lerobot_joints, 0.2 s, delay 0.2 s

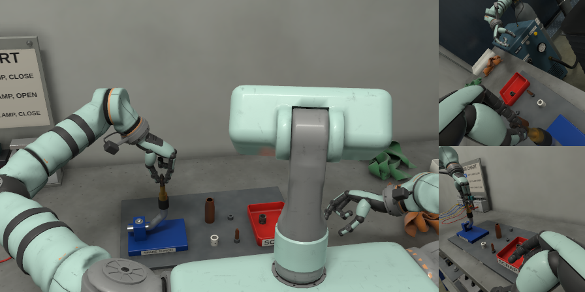R joints -1 81 6 135 120 -46 44, 353 -200 147, -22 73 -64, 96 29 0, 26, tips 13 13 104, 13 66 105, 5 37 62. L joints 82 63 -55 91 -89 92 105, 506 155 191, 0 1 -100, 5 100 1, 0, tips 13 -30 104, 15 -47 106, 5 -38 53. Torso joints 231. Base. Camera -357 172 805, 84 -14 -52, -16 -99 1
{"right_j1.pos": -1.0, "right_j2.pos": 81.0, "right_j3.pos": 5.7, "right_j4.pos": 135.0, "right_j5.pos": 119.6, "right_j6.pos": -45.5, "right_j7.pos": 43.8, "right_grip.pos": 32, "right_thumb_x.pos": 12.9, "right_thumb_y.pos": 12.9, "right_thumb_z.pos": 104.5, "right_index_x.pos": 12.8, "right_index_y.pos": 65.7, "right_index_z.pos": 105.5, "right_middle_x.pos": 5.2, "right_middle_y.pos": 36.6, "right_middle_z.pos": 62.2, "left_j1.pos": 82.1, "left_j2.pos": 62.8, "left_j3.pos": -54.7, "left_j4.pos": 90.8, "left_j5.pos": -89.5, "left_j6.pos": 91.9, "left_j7.pos": 105.0, "left_grip.pos": 0, "left_thumb_x.pos": 13.1, "left_thumb_y.pos": -29.8, "left_thumb_z.pos": 104.3, "left_index_x.pos": 14.6, "left_index_y.pos": -46.5, "left_index_z.pos": 105.8, "left_middle_x.pos": 5.5, "left_middle_y.pos": -37.6, "left_middle_z.pos": 53.0, "t1.pos": 230.9, "forward.pos": 0.0, "left.pos": 0.0, "turn_left.pos": 0.0}

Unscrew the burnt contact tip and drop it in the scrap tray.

{"right_j1.pos": -0.8, "right_j2.pos": 81.1, "right_j3.pos": 5.6, "right_j4.pos": 135.0, "right_j5.pos": 119.6, "right_j6.pos": -45.5, "right_j7.pos": 43.9, "right_grip.pos": 32, "right_thumb_x.pos": 13.2, "right_thumb_y.pos": 12.3, "right_thumb_z.pos": 103.9, "right_index_x.pos": 13.0, "right_index_y.pos": 65.9, "right_index_z.pos": 105.4, "right_middle_x.pos": 5.3, "right_middle_y.pos": 36.6, "right_middle_z.pos": 62.3, "left_j1.pos": 78.0, "left_j2.pos": 68.6, "left_j3.pos": -51.5, "left_j4.pos": 103.5, "left_j5.pos": -98.8, "left_j6.pos": 77.4, "left_j7.pos": 143.3, "left_grip.pos": 0, "left_thumb_x.pos": 15.4, "left_thumb_y.pos": -37.9, "left_thumb_z.pos": 101.9, "left_index_x.pos": 15.3, "left_index_y.pos": -36.2, "left_index_z.pos": 101.9, "left_middle_x.pos": 5.5, "left_middle_y.pos": -37.1, "left_middle_z.pos": 53.6, "t1.pos": 230.8, "forward.pos": 0.0, "left.pos": 0.0, "turn_left.pos": 0.0}
